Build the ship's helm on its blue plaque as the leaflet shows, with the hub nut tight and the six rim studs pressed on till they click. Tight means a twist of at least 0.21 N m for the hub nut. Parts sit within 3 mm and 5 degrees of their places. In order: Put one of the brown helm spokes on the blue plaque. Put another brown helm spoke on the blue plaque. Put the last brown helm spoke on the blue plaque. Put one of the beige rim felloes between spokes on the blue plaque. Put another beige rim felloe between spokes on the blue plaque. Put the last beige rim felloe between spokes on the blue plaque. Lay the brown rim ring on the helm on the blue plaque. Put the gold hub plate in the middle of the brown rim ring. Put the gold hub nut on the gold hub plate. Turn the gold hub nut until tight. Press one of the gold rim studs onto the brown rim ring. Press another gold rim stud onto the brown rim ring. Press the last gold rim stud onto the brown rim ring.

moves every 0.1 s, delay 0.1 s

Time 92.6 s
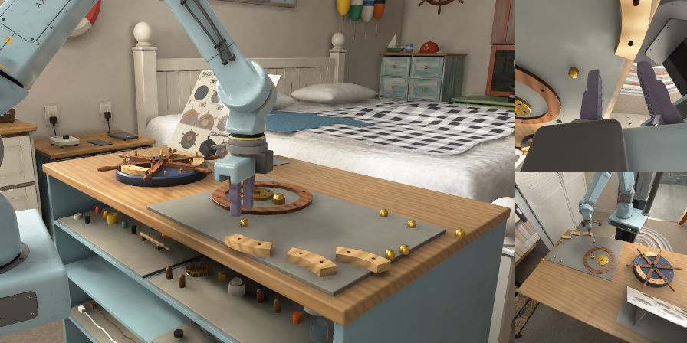C515 R494575442500600500453500412036e440463452

R506513482500509500500
R503510491500505500500
R501506496
hold
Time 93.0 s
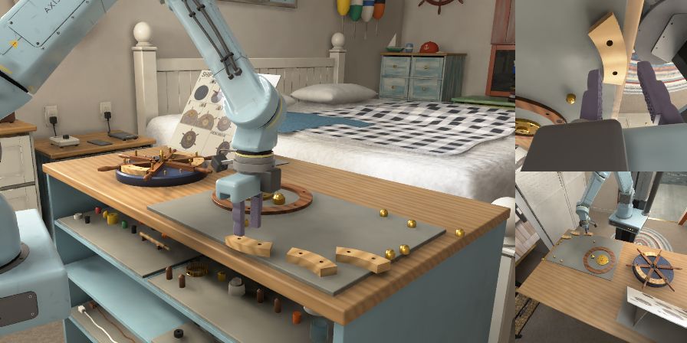C515 R497580435500600500442500418036e447467450

hold
hold
R500505501
R500511502
R500514502
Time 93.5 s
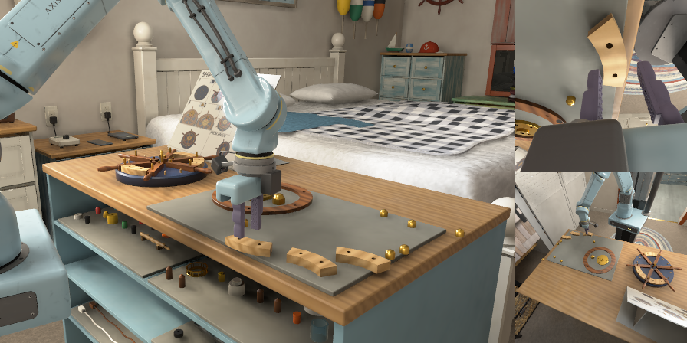C515 R497581435500600500442500418036e448467450

R500514501
R499511500
R500508499
hold
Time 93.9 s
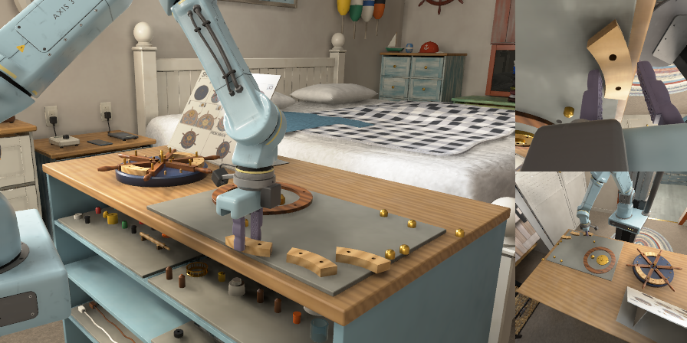C515 R497587435500600500442500418036e451470451

hold
hold
R500500501501500500464
hold
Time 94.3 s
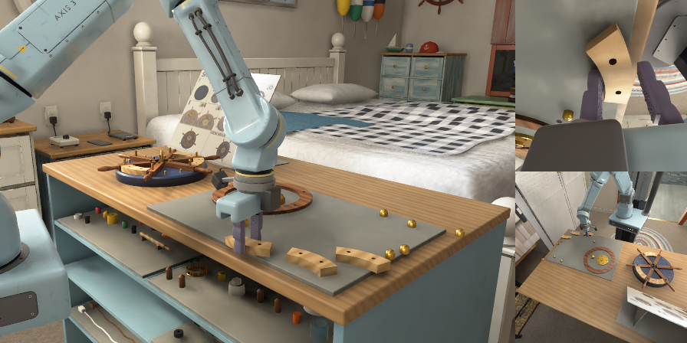C515 R497587435500600500442500418036e452471451

hold
hold
hold
hold
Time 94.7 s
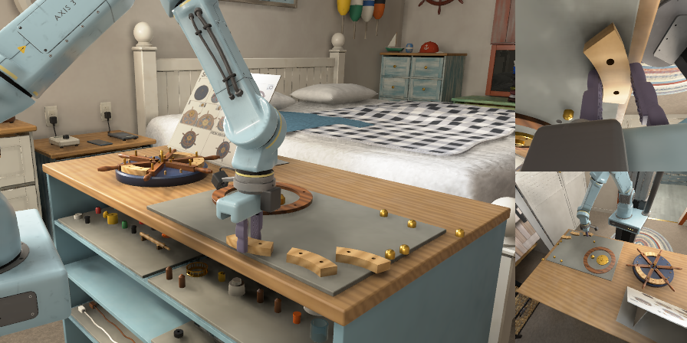C515 R497587435500600501443500418028e452471450

R500496500
R499488500
R496482506500498500500e484490506
R492479515499495500500
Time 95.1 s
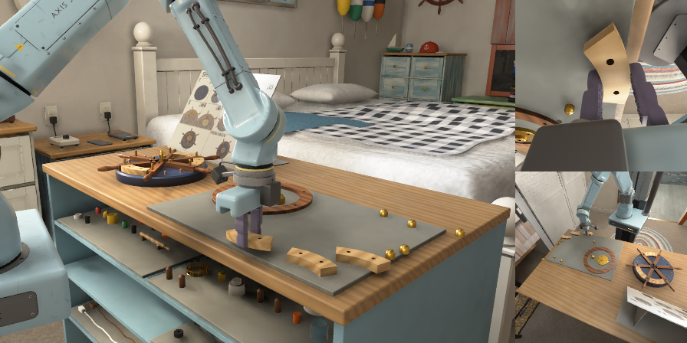C515 R497584435500600501443501418028e450469450

R487478526499492500500
R482478537500489500500
R477481547500486500500
R473484552500485500500
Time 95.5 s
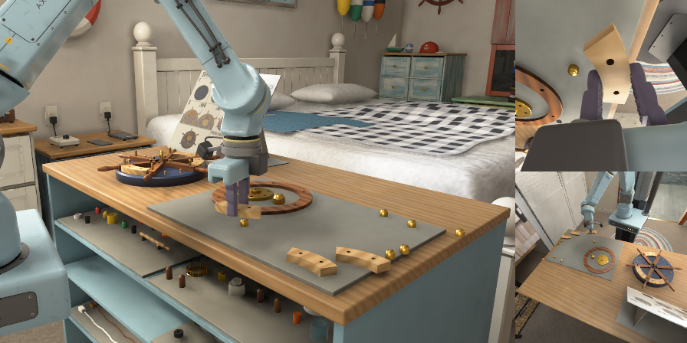C515 R490574449500600500455500411028e439463455

R472487555500484500500
R472490555500484500500
R472492556500484500500
R471493557500483500500
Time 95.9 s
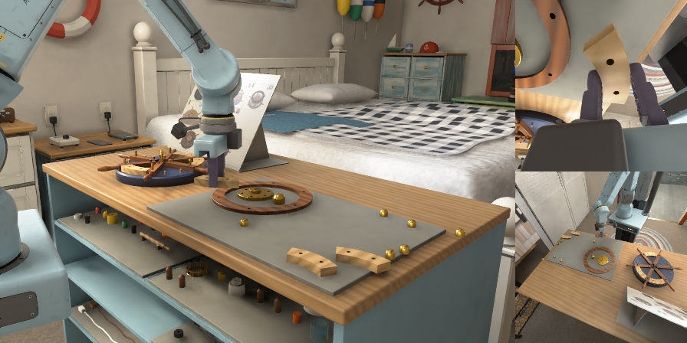C515 R478569472500600500477500403028e425460461

R471495556500483500500
R472497556500484501500
R472498556501484501500
R471499556501484500500e481509520
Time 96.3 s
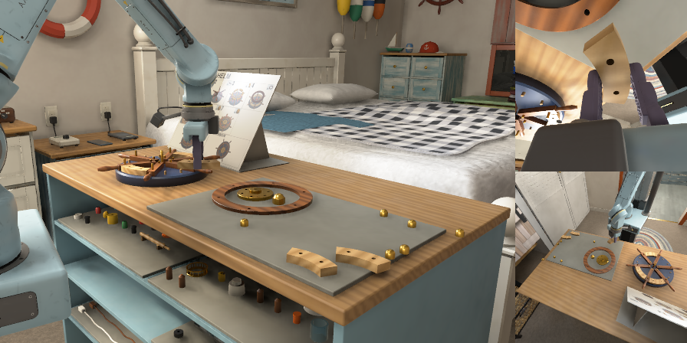C515 R466567498500600500502500400028e415460468

R471500555500484500500
R471502556500483500500
R474504552500484500500
R476506547501486500500
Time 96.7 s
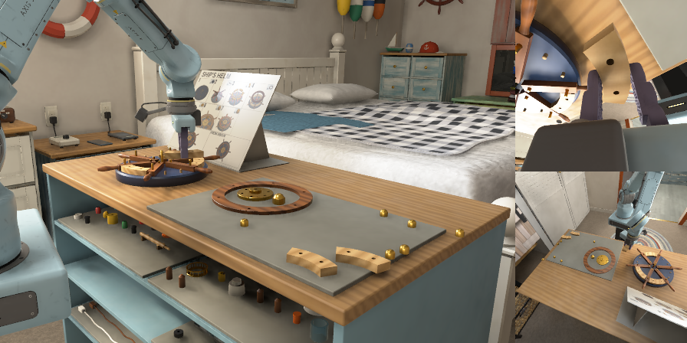C515 R454567522500600499527499404028e408465478

R479508540501488500500
R484510531500491500500
R489510521500494500500
R493510513501496500500
